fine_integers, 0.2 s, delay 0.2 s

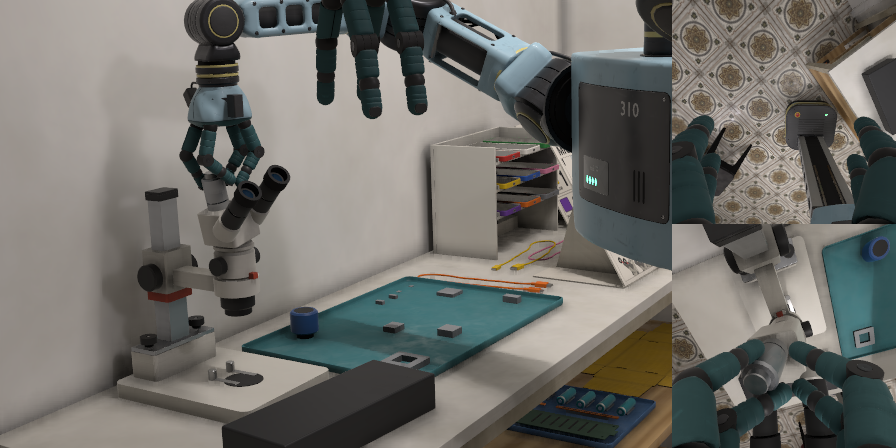R 505 -406 318, 1 0 -100, -94 -34 0, 19, tips 20 -23 130, 19 12 128, -19 15 129, -19 -1 122. L 493 239 485, 0 0 -100, 0 -100 0, 112, tips 19 66 131, 19 -66 131, -19 -66 131, -19 66 131. Base. Camera 773 1108 567, -27 -94 -20, -96 28 -5
50483,-40585,31835,-25679,18076,-90,1893,1992,-2334,13001,1857,1179,12822,-1857,1466,12853,-1857,-85,12247,49341,23851,48476,31411,-1,-15,11170,1856,6610,13104,1857,-6612,13102,-1857,-6611,13103,-1857,6613,13101,0,0,0

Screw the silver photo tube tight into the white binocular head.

50576,-40684,31503,-25737,18082,-13,6127,1991,-4480,13033,1857,3118,13146,-1857,3175,13093,-1857,967,12197,49485,23773,48414,31430,-2,-28,11170,1856,6610,13104,1857,-6612,13102,-1857,-6611,13103,-1857,6613,13101,-9,1,-1
